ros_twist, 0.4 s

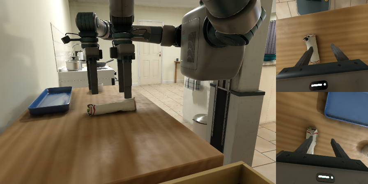R 557 61 85, 0 0 -100, 29 -96 0, 82. L 428 159 91, 0 0 -100, -20 98 0, 81. Base. Camera 440 742 235, -10 -96 -24, -99 11 -2

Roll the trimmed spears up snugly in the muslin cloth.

right_twist: {linear: {x: -0.042, y: 0.102, z: -0.038}, angular: {x: 0.00, y: 0.00, z: -0.17}}
right_gripper: {position: 0.082}
left_twist: {linear: {x: 0.020, y: -0.111, z: -0.049}, angular: {x: 0.00, y: 0.00, z: 0.00}}
left_gripper: {position: 0.081}
cmd_vel: {linear: {x: 0.000, y: 0.000}, angular: {z: 0.000}}
